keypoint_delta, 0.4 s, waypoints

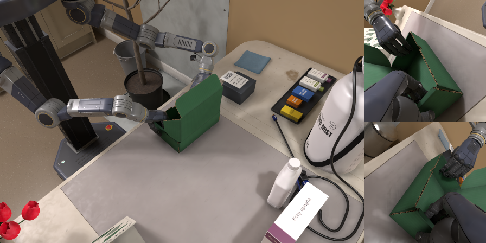R -139 919 720, 23 94 -25, 72 1 69, 8, tips 15 34 125, 20 57 125, 4 57 126, -13 56 122, -28 56 110. L 35 917 880, 23 94 -25, 73 0 68, 8, tips 15 -33 125, 22 -56 125, 4 -56 126, -13 -56 122, -27 -55 109. Base. Camera 1719, -5 76 64, 100 6 0

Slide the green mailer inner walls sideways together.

R500500500484501484517501515t500489499i500513500m500513500r501511499l500516500 L500500500517501516484500484t500510500i500487501m500486500r500489499l500488500 B500500500
